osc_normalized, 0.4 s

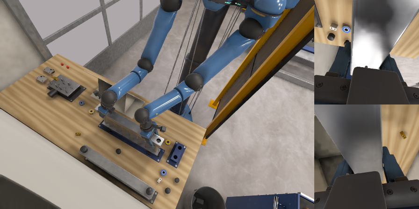R 624 -331 1034, 0 -33 -94, 100 -1 0, 54. L 629 14 1035, 1 35 -94, -100 1 0, 54. Base. Camera 925 110 1884, -51 -19 -84, -47 88 9

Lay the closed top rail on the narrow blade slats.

[0.003, -0.001, -0.032, 0.000, 0.000, 0.000, 0.23, 0.000, -0.001, -0.035, 0.000, 0.000, 0.000, 0.24, 0.000, 0.000, 0.000]
